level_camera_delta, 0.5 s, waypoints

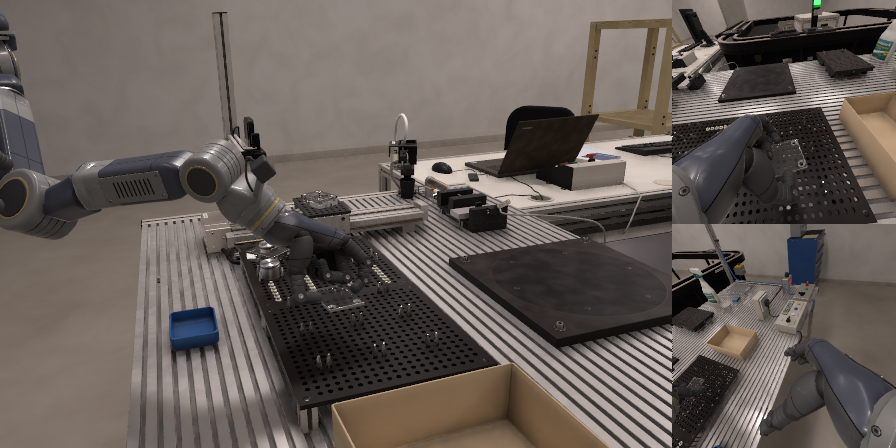R -321 119 501, 54 77 34, 37 14 -92, 96, tips 15 -12 123, 21 106 124, 4 106 125, -13 107 122, -28 104 102. L -9 334 664, 25 86 -45, -87 0 -49, 28, tips 17 -18 107, 16 -77 108, 6 -45 64, -10 -41 58, -22 -41 52. Camera 430, -1 32 95, 100 3 0

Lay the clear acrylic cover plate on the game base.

R500500500500500500500 L524478654500435500485t500496499i500505499m500500500r500500500l501501500
